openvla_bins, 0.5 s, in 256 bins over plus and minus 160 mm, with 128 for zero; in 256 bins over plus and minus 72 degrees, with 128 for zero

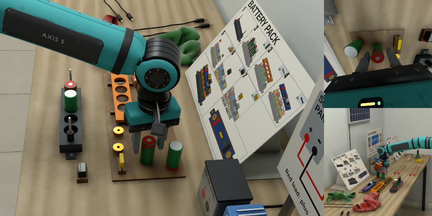R -31 85 906, -11 75 65, -94 14 -32, 48. Camera 719, 11 -75 -65

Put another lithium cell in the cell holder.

128 128 129 128 128 128 19
